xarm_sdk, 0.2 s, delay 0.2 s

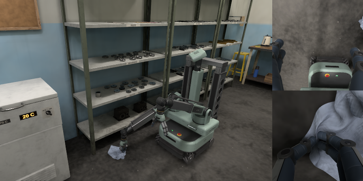R 655 -349 18, 1 -1 -100, 99 -14 2, 0, tips 0 -11 147, 12 7 147, -12 6 147. L 683 171 603, 0 0 -100, 0 -100 0, 126, tips 0 75 145, 12 -74 147, -12 -74 147. Camera 1621 976 1442, -60 -70 -38, -77 64 2
right.set_servo_cartesian([654.5, -348.9, 18.0, 179.1, 0.2, 82.1])
right.set_gripper_position(0)
right.move_thumb(0.0, -10.6, 146.6)
right.move_index(11.5, 7.0, 147.0)
right.move_middle(-11.5, 6.0, 147.3)
left.set_servo_cartesian([682.8, 170.7, 603.2, -180.0, 0.0, 0.0])
left.set_gripper_position(850)
left.move_thumb(0.0, 75.2, 145.4)
left.move_index(11.5, -74.1, 146.5)
left.move_middle(-11.5, -74.1, 146.5)

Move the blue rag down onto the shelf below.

right.set_servo_cartesian([654.6, -349.2, 25.9, 179.0, 0.2, 82.1])
right.move_thumb(0.0, 8.3, 137.7)
right.move_index(11.5, -6.3, 141.0)
right.move_middle(-11.5, -8.1, 140.5)
left.set_servo_cartesian([683.0, 170.5, 603.0, -180.0, 0.0, 0.0])
